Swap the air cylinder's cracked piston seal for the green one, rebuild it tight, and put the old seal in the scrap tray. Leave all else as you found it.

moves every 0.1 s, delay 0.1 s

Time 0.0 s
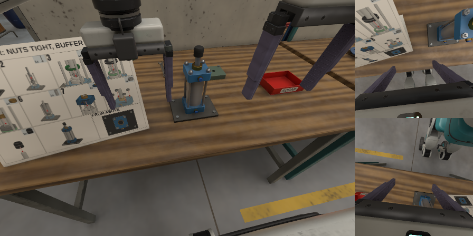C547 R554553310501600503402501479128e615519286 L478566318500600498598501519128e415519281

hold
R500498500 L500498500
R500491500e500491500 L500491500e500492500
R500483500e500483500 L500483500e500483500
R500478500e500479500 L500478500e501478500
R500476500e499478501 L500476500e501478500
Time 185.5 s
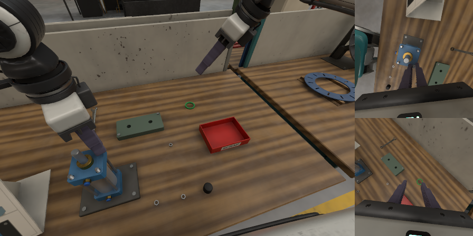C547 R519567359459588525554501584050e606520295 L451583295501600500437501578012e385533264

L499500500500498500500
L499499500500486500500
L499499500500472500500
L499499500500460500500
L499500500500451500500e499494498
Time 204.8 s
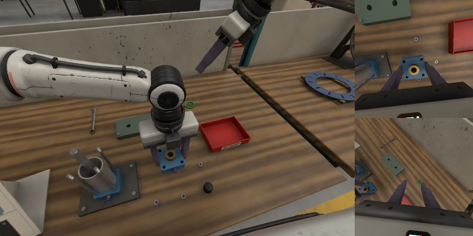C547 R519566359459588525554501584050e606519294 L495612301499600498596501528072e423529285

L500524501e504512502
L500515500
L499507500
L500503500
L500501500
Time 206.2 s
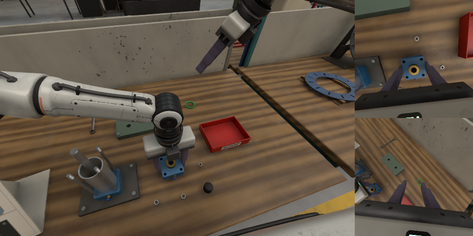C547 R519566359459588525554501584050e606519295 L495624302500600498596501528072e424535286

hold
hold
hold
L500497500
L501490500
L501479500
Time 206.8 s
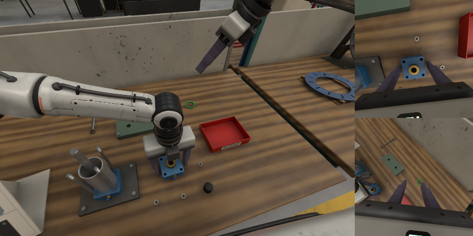C547 R519566359459588525554501584050e606519295 L495624302500600498596501528089e424535286

L500462500
L499450500500500500491
L494444499e492469492
L485443496e484468488
L473445491e473472483
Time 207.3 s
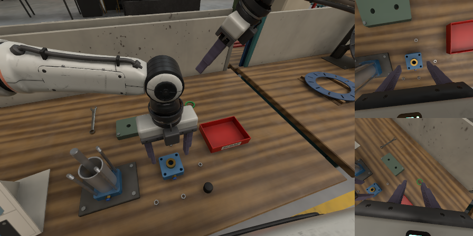C547 R519566359459588525554501584050e606519295 L494602301500600499596500528080e421524284

L463449487e465476478
L456452485
L452454484
L449456483
L448466483
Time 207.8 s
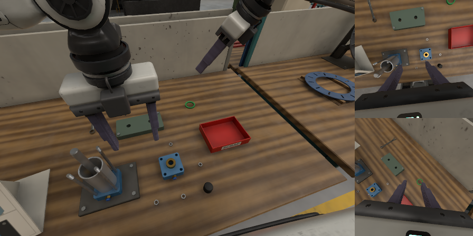C547 R519566359459588525554501584050e606519295 L474573295501600499596500528080e401511270

L449489483
L455513485e466514470
L469533490e475520480
L483542494e485521491
L494537498e493516498
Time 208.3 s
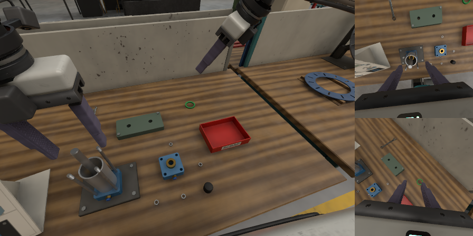C547 R519566359459588525554501584050e606519295 L450572287501600499596500528080e382516254

L499526500
L500514500
L499506500
hold
hold
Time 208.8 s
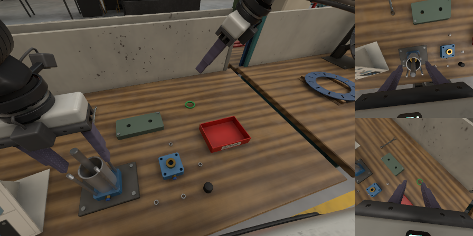C547 R519565359459588525554501584050e606519295 L448584286500600498596501528080e379521253

hold
L500503500
L500507500
L500513500
L500517500
L499519500
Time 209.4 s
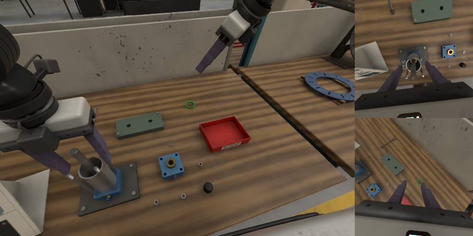C547 R519565359459588525554501584050e606519295 L448587286500600498596501528080e379523254

L498519500
L499516500
L500511500
L500506499
L499503499
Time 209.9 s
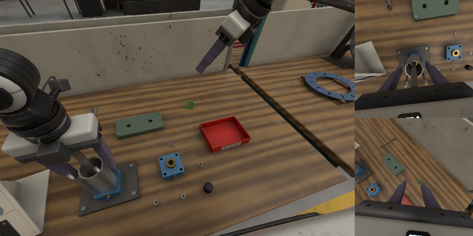C547 R519565359459588525554501584050e606519295 L448596286500600498596501528080e379527254

hold
hold
L501500500500500500460
hold
L500500500
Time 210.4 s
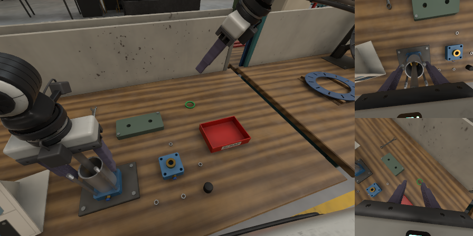C547 R519565359459588525554501584050e606519295 L448597286500600498596501528080e378528254

hold
hold
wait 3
L500493500
L500483500
L499468501
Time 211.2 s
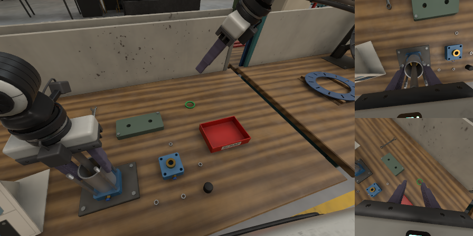C547 R519565359459588525554501584050e606519294 L448596286500600498596500528056e378527254

L499455501e502477495
L499447500
L500444500
L500443500
L500443500
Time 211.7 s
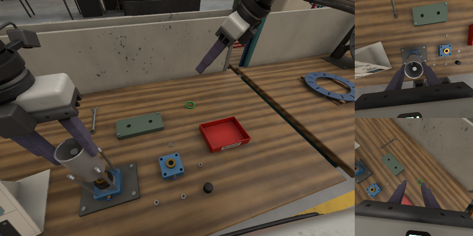C547 R519566359459588525554501584050e606519295 L447572286500600499596501528056e380517252

L500447500e511474496
L499454501e511470491
L495467507e508478493
L489481515e504488495
L480496526e501496497
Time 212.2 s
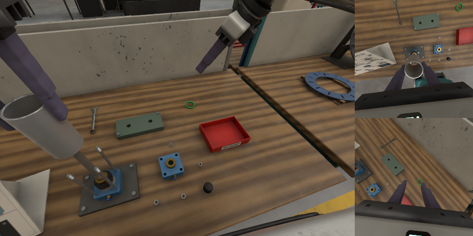C547 R519566359459588525554501584050e606519295 L446545287500600498596501528056e385503249

L472507535e498505502
L468521541e496514507
L468532542
L471540541
L475545537
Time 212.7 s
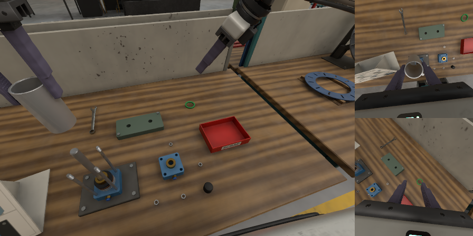C547 R519566359459588525554501584050e606519295 L432552306500600498596500528056e384507251

L481548528
L486548518e495518504
L492549508
L496549502
L499549500
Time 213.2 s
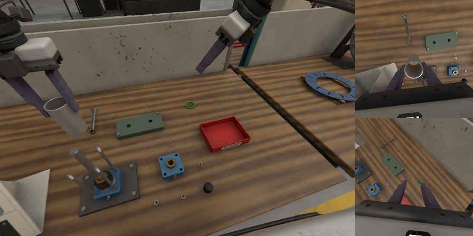C547 R519566359459588525554501584050e606519294 L422578319500600498596501528056e382518255

L500548500
L501543499
L502536499
L501526499
L500516499
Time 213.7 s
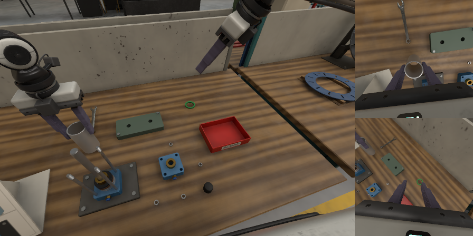C547 R519566359459588525554501584050e606519295 L422603319500600498596501528056e380529256

L500508499
L501503500
hold
hold
hold
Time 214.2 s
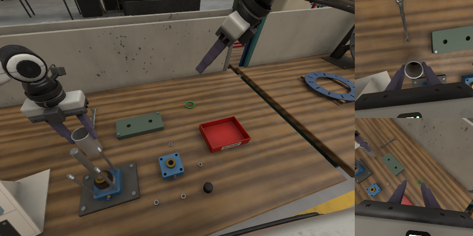C547 R519566359459588525554501584050e606519295 L422607319500600498596501528056e379532256

L500501500500500500518
hold
hold
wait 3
L500499500
L500493500
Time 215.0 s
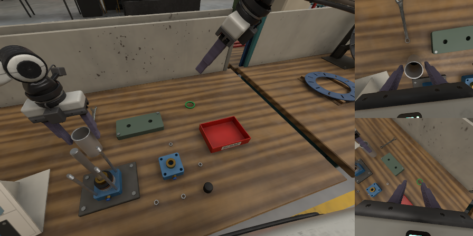C547 R519566359459588525554501584050e606519295 L422608318500600498596501528074e379532256

L501484500
L501470500
L501457499500499500460
L507449493500494500460e502478496
L514447485499488500460e503474495
